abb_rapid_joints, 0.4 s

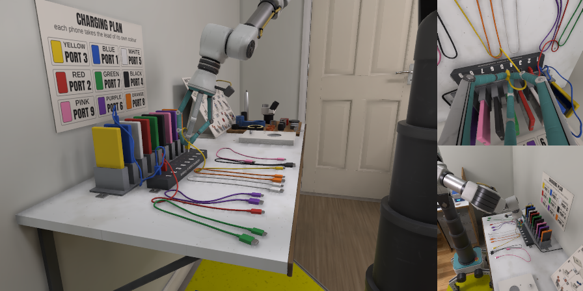R joints 77 49 -123 110 44 -40 33, 549 -164 97, 28 19 -94, 57 76 33, 1, tips 0 -14 198, 5 -1 199, -1 2 200. Torso joints 519. Base. Camera 214 562 286, 30 -92 -25, -95 -30 -2
MoveAbsJ [76.9,48.8,-122.5,109.6,43.8,-40.1,33.5], vmax, fine, tool0;
g_MoveTo 1.1;
Set_thumb [0.0,-13.9,197.6];
Set_index [5.3,-0.6,199.4];
Set_middle [-0.5,1.5,199.9];
Set_torso [519.0];
Set_base [0.0,0.0,0.0];

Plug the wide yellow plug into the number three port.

MoveAbsJ [80.1,41.6,-124.7,104.6,53.9,-38.1,13.9], vmax, fine, tool0;
g_MoveTo 71.7;
Set_thumb [0.0,22.4,180.3];
Set_index [-44.5,-25.7,165.4];
Set_middle [46.9,-27.2,163.8];
Set_base [-0.1,0.0,0.0];
